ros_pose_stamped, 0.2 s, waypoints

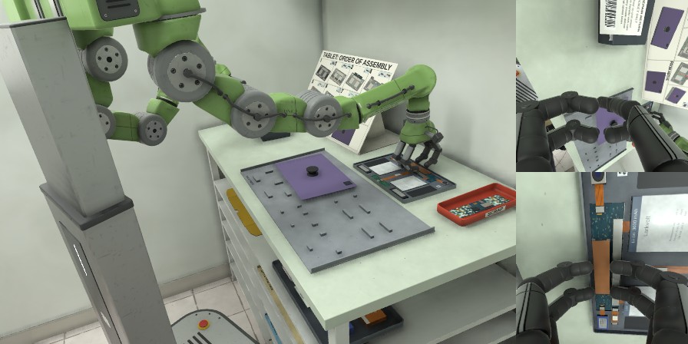R 657 -414 7, 6 -2 -100, -90 43 -7, 19, tips 18 -18 130, 18 17 130, -18 17 130, -18 -17 130. L 470 131 179, 35 -34 -87, 75 -45 48, 0, tips 0 0 147, 18 -11 108, -18 -11 108, -18 11 109. Base. Camera -306 -848 540, 58 68 -45, 72 -68 -12
right_pose: {position: {x: 0.6568, y: -0.4135, z: 0.0073}, orientation: {x: -0.534, y: 0.845, z: -0.027, w: 0.020}}
right_gripper: {position: 0.0187}
right_thumb: {thumb_x: 0.0184, thumb_y: -0.0178, thumb_z: 0.1302}
right_index: {index_x: 0.0184, index_y: 0.0169, index_z: 0.1302}
right_middle: {middle_x: -0.0184, middle_y: 0.0172, middle_z: 0.1304}
right_ring: {ring_x: -0.0184, ring_y: -0.0174, ring_z: 0.1304}
left_pose: {position: {x: 0.4704, y: 0.1311, z: 0.1788}, orientation: {x: 0.850, y: 0.463, z: 0.072, w: 0.241}}
left_gripper: {position: 0.0000}
left_thumb: {thumb_x: -0.0001, thumb_y: -0.0003, thumb_z: 0.1471}
left_index: {index_x: 0.0184, index_y: -0.0111, index_z: 0.1085}
left_middle: {middle_x: -0.0184, middle_y: -0.0110, middle_z: 0.1082}
left_ring: {ring_x: -0.0184, ring_y: 0.0110, ring_z: 0.1086}
base: {forward: 0.0000, left: 0.0000, turn_left: 0.000}

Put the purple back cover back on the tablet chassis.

right_pose: {position: {x: 0.6563, y: -0.4129, z: 0.0113}, orientation: {x: -0.534, y: 0.845, z: -0.027, w: 0.020}}
right_gripper: {position: 0.0190}
right_thumb: {thumb_x: 0.0183, thumb_y: -0.0173, thumb_z: 0.1304}
right_index: {index_x: 0.0184, index_y: 0.0171, index_z: 0.1302}
right_middle: {middle_x: -0.0184, middle_y: 0.0170, middle_z: 0.1306}
right_ring: {ring_x: -0.0184, ring_y: -0.0173, ring_z: 0.1307}
left_pose: {position: {x: 0.4705, y: 0.1310, z: 0.1788}, orientation: {x: 0.850, y: 0.463, z: 0.072, w: 0.241}}
left_thumb: {thumb_x: -0.0002, thumb_y: -0.0003, thumb_z: 0.1471}
left_index: {index_x: 0.0184, index_y: -0.0115, index_z: 0.1084}
left_middle: {middle_x: -0.0184, middle_y: -0.0108, middle_z: 0.1079}
left_ring: {ring_x: -0.0184, ring_y: 0.0111, ring_z: 0.1088}
base: {forward: 0.0001, left: 0.0000, turn_left: 0.000}
